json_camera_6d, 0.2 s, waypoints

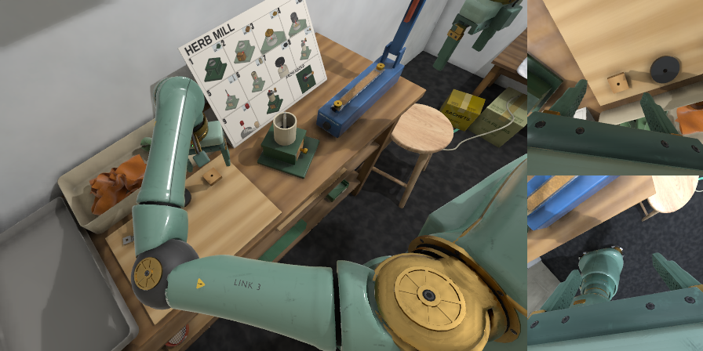R 437 -271 583, 7 50 86, 87 -44 19, 110. L -136 -30 646, 7 51 86, -99 15 -1, 84. Base. Camera 641, -7 -50 -86
{"right": {"position": [0.437, -0.271, 0.583], "rotation": [-0.480, -0.740, 0.471, 0.875, -0.445, 0.192], "gripper": 0.110}, "left": {"position": [-0.136, -0.030, 0.646], "rotation": [0.136, 0.848, -0.512, -0.988, 0.155, -0.006], "gripper": 0.084}, "base": [0.000, 0.000, 0.000]}

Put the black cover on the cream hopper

{"right": {"position": [0.437, -0.271, 0.583], "rotation": [-0.480, -0.741, 0.471, 0.875, -0.445, 0.191], "gripper": 0.110}, "left": {"position": [-0.177, 0.001, 0.652], "rotation": [0.322, 0.805, -0.498, -0.944, 0.311, -0.106], "gripper": 0.084}, "base": [0.000, 0.000, 0.000]}
